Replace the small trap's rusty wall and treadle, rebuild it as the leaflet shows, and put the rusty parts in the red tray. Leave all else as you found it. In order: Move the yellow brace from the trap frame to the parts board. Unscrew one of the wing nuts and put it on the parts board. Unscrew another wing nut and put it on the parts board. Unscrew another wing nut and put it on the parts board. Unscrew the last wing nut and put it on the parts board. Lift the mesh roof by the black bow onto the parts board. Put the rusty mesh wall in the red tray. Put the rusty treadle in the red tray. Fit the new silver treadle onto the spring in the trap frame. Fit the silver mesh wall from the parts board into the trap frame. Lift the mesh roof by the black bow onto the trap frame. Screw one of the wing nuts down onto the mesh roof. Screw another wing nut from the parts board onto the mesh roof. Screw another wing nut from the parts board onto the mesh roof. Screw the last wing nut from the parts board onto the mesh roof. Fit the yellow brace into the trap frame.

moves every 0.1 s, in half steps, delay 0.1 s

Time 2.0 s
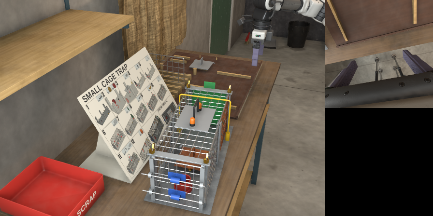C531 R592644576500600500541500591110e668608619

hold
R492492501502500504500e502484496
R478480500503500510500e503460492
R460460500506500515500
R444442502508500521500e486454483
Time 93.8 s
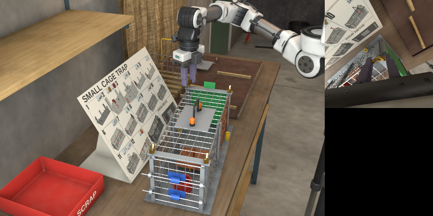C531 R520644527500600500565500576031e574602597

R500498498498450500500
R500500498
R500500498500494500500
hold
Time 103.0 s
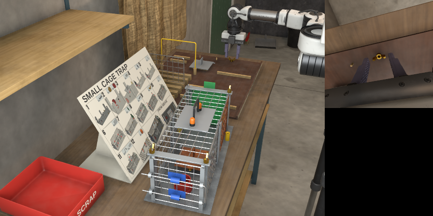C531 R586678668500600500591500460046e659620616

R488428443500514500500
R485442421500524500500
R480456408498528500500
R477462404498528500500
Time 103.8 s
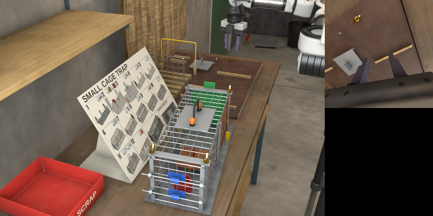C531 R578656638500600500577500436046e664606611

R476468404498526500500
R477466404498526500500
R479466404498526500500
R479466402498526500500
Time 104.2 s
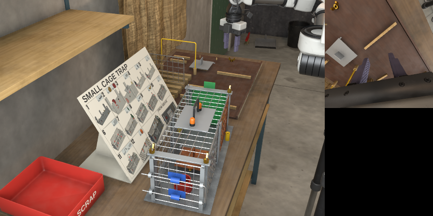C531 R573649619500600500563500423046e663599610

R479468402500526500500
R479470402500526500500e470486505
R481470403498526500500
R481468403498526500500e459494510
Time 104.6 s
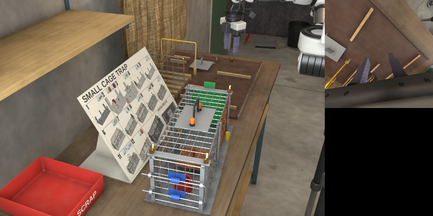C531 R569642599500600501548501412046e659592609

R481468403498526500500e451486509
R479472402498526500500e441494512
R479478400498528500500e431492512
R479486398500530500500e419498513
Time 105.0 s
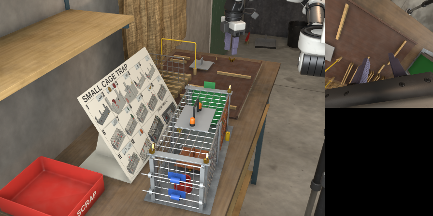C531 R565636579500600500531500405046e649589611

R479490396500530500500e411498510
R480496393498530500500e406496502
R482496393498530500500e401494497
R485496395498530500500e394494489
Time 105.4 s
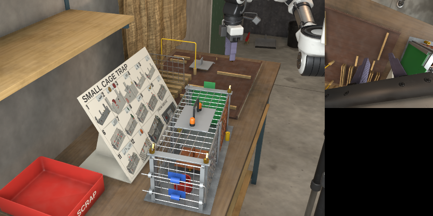C531 R560634558500600500510500401046e631588612

R487498395500530500500e386504486
R487502397500530500500e385502476
R487502397498530500500e382506467
R485504399498532500500e383508458
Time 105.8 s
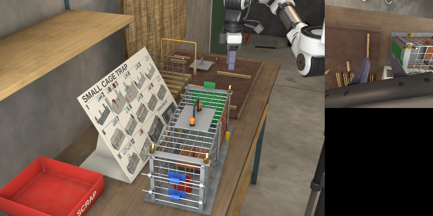C531 R557633536500600501489501401046e608588609

R486510411498528500500e397510457
R490518429500520500500e415516461
R495524458500510500500
R498530484e475520495
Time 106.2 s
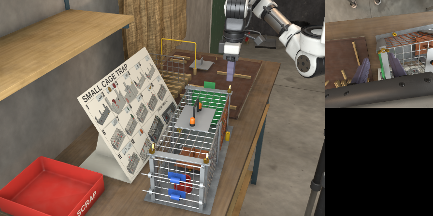C531 R555635518500600500471500404046e587589601

R500520500
R500508502498500500500
R500500500
hold
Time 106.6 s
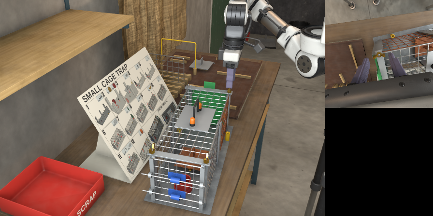C531 R554639516500600500469500405046e584592601

hold
R500504500
R500508500
R500512500
R498514500
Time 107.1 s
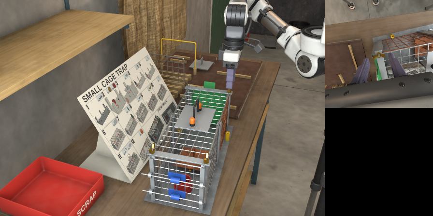C531 R554640516500600500469500405046e584592601

R498518500
R500520500
R502516502
R500508502
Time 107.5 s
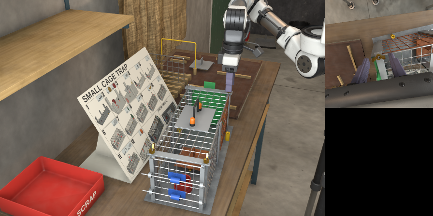C531 R554644516500600500469500405046e583594601

hold
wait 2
R500500500500500500460
R500502500500500500460
R500502500500500500460
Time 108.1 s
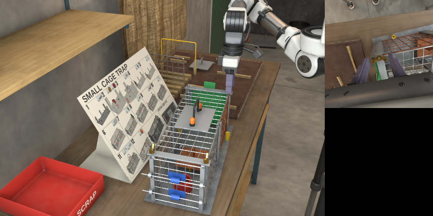C531 R554645516500600500469500405046e584594601

R500500500
R500500500500500500463
hold
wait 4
R500498500500482500500
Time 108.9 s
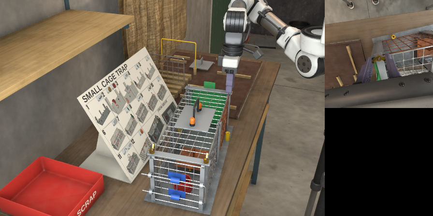C531 R554645516500600500469500405031e584594601

R500498500500462500500
R500498500500450500500
R500498500500450500500
R500498500500450500500
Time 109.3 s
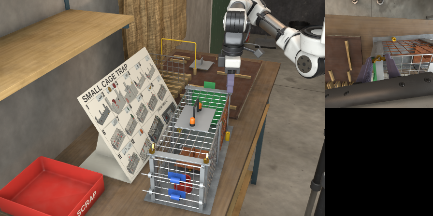C531 R554645516500600500490500400031e582597602

R500498500500454500500
R500498500500470500500
Re492510499
hold
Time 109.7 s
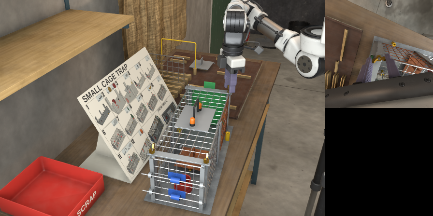C531 R554645516500600500520500402031e579602602

hold
R500498500500478500500
R500498500500454500500e500502498
R500498500500426502500e500500498
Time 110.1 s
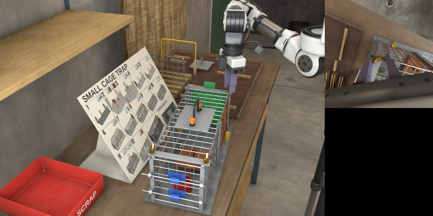C531 R554645516500600500526500403031e578603602

R500498500500408502500e506490499
R500498500500400500500e502496500
R500500500500398500500e502494500
R502500500500396500500e496504498
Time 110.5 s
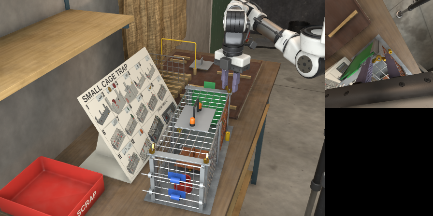C531 R554645516500600500576500435031e579603602

R502500498500396502500e498500498
R502498498500398502500e502496500
R502498498500398500500e500500500
R502498500500396500500e500502500
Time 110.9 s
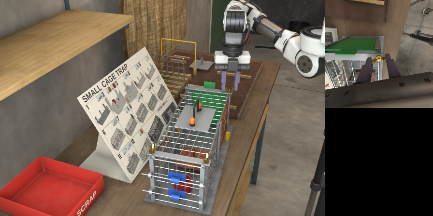C531 R554645516500600500600500502031e579602601

R502498500500396500500e498506500
R502498500500396500500e504494502
R502498500500396500500e502496502
R502498500500398500500e504494502
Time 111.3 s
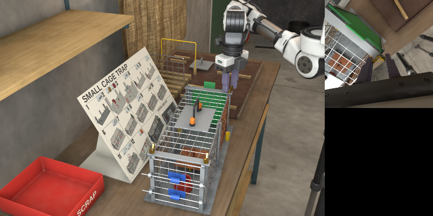C531 R554645516500600500573500568031e579603601

R502498500500398500500e498506502
R502498500500396500500e500504502
R502498500500400500500e502498502
R502500500500416500500e506492503
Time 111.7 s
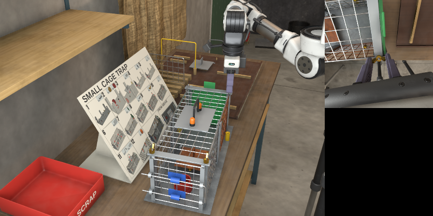C531 R554645516500600500509500600031e578603601

R502500500500436500500
R502500500500462500500
hold
hold
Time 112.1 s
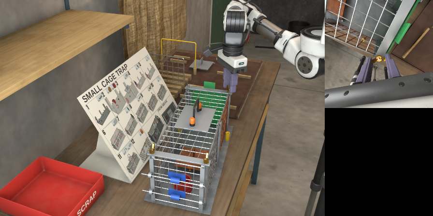C531 R554645516500600500463500593031e578603601

hold
R502500502500500500514
R502500502500500500512
hold
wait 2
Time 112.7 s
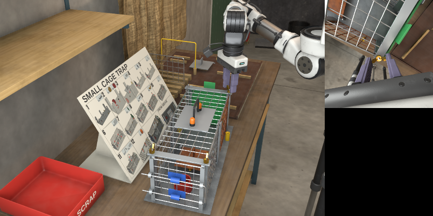C531 R554645516500600500462500592041e578604601

hold
R500500498500514500500
R500500500500536500500
R500498500500564500500e523460504
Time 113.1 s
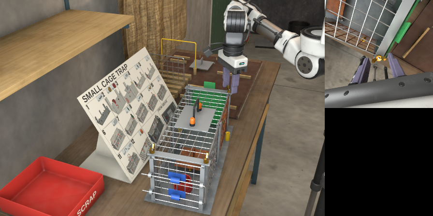C531 R554645516500600500468500595043e578603601

R500498500498588500500
R500500500500604500500
R500500500500608500500e516470498
R500500500500610500500e504490500
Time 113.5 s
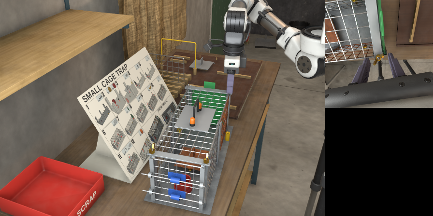C531 R554645516500600500530500595043e584594601

R500500500498610500500e502498502
R500500500500610500500e500500502
R500500500500608500500e498506500
R500500500500608500500e498504500
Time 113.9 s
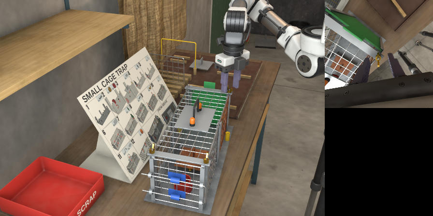C531 R554644516500600500588500547043e584592601

R500500500500610500500e498504502
R500500500500610500500e504494500
R500500500500610500500e502498500
R498498500500610500500e496508502
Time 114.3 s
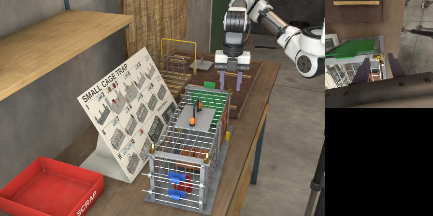C531 R554645516500600500596500472043e584593601

R500500500500610500500e498502502
R500502500500598500500e498506502
R502500500500580500500e502498500
R500500500500554500500
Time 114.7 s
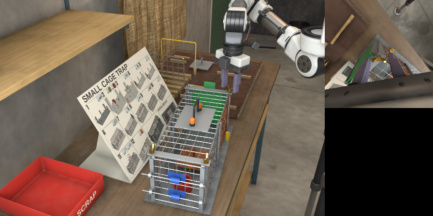C531 R554645516500600500553500415043e584593601

R500500500500526500500
R500500500
hold
hold
R500500500500500500460
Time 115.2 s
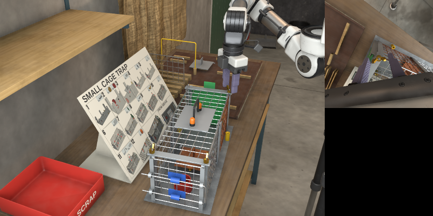C531 R554645516500600500537500407043e585592601

R500500500500500500460
R500500500500500500460
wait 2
R500500500500500500468
hold
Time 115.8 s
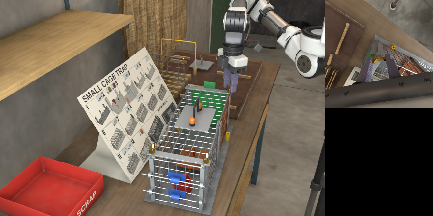C531 R554645516500600500537500407031e585592601

hold
R500500500500486500500
R500500500500464500500
R500500500500436500500
R500500500500412500500
